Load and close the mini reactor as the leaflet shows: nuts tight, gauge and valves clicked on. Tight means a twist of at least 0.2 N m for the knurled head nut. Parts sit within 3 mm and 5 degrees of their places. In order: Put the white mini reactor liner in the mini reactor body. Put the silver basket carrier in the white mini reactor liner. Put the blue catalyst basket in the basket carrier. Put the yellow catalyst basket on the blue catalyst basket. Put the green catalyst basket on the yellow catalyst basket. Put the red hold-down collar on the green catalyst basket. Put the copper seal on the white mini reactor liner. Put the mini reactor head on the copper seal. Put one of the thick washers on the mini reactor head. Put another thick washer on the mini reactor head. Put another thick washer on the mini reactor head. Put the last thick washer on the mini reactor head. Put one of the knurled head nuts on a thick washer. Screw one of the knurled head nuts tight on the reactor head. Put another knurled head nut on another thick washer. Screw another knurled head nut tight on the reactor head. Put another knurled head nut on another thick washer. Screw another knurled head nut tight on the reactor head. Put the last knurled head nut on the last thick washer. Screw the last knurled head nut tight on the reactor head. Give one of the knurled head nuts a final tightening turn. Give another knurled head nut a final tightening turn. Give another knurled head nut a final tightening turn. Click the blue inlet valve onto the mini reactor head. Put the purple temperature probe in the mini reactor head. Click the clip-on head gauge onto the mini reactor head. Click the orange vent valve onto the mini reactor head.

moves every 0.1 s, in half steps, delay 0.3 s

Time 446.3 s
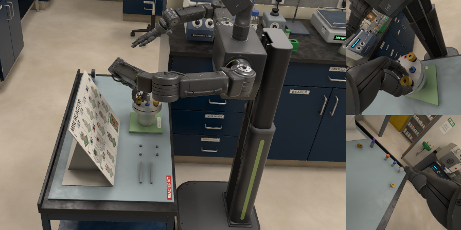C536 R487740723500600500400500495024t546587562i523620582m504626589r485622582l467603572e575695765 L482749621500600500429500430023t513480605i521445606m505444605r492464547l482465542e509689552

L502496502504362500500t500502500i499496499m500497500r500501506l501503504
L502496502504388502500l500501503
Rm500503496 L504494502506422501500m500501500r500501503e517384546
Rm500499500 L504496500504448500500i500501500r500501502l500500501
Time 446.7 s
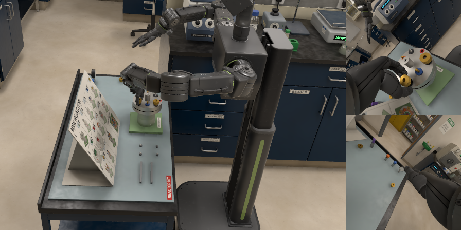C536 R488739723500600500400500495023t546587562i523620582m504625590r485622582l467603572e575695765 L482749620500600498495498400032t512483604i520439605m505439605r492466549l482466544e516681541

Rm500502497 L502496498502460500500r500500502l500500501e508410576
Rm500503496 L501498494500464500500r500500502l500500501e507432564
L506498495500466500500l500500501
L506498497502466500500r500500501l501500501
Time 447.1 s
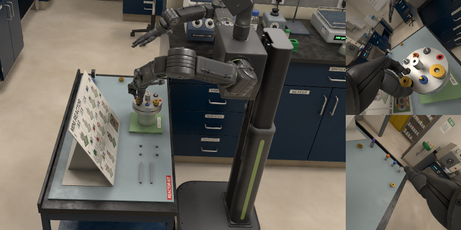C536 R488739723500600500400500495023t546587562i523620582m504625591r485622582l467603572e575695765 L482749621500600500539500408032t512483605i520439605m505439605r492467553l482467547e519662546

Rm500503496 L502498500502466500500l501501502
L500500498500450500500l500500501
L498500498500418500500l500500501
L498498498500386502500l500500501
